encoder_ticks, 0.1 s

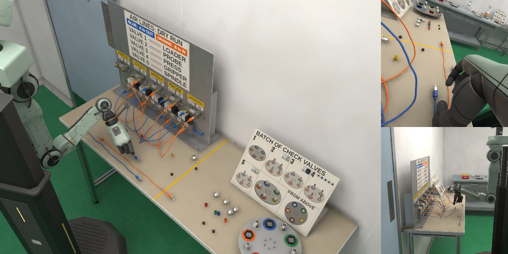R joints 29 -5 117 -42 -110 103, 317 -298 63, 15 -20 -97, -80 -60 0, 24, tips 22 27 129, 23 86 131, 8 53 89, -13 48 80. Torso joints 731. Base. Camera -844 -903 1464, 69 18 -70, 25 -97 0
2383,1990,3382,1568,796,3215,24,22,27,129,23,86,131,8,53,89,-13,48,80,731,0,0,2048

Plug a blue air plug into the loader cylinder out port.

2415,2000,3338,1571,787,3279,23,22,27,129,23,86,131,8,53,89,-13,48,79,731,0,0,2048
